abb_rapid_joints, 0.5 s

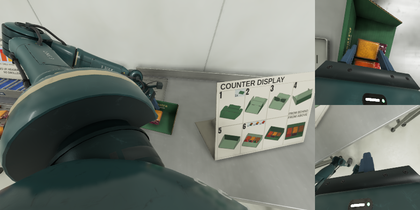R joints 49 56 -48 124 -113 87 21, 433 -198 113, 30 22 -93, 58 -81 0, 0. L joints 60 112 -92 121 -72 40 -53, 278 431 36, 29 -32 -90, -74 -68 1, 63. Torso joints 399. Base. Head 59 44. Camera 72 70 491, 37 61 -70, 85 -52 0
T_ROB_R: MoveAbsJ [49.2,55.7,-47.8,124.2,-113.0,86.8,21.3], vmax, fine, tool0;
T_ROB_R: g_MoveTo 0.0;
T_ROB_L: MoveAbsJ [60.0,112.3,-92.3,121.1,-72.1,40.3,-53.2], vmax, fine, tool0;
T_ROB_L: g_MoveTo 63.5;
Set_torso [398.8];
Set_base [0.0,0.0,0.0];
Set_head [58.6,44.1];

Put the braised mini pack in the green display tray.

T_ROB_R: g_MoveTo 0.8;
T_ROB_L: MoveAbsJ [59.6,111.7,-92.5,120.5,-72.4,39.9,-53.0], vmax, fine, tool0;
T_ROB_L: g_MoveTo 78.5;
Set_base [0.1,0.0,0.0];
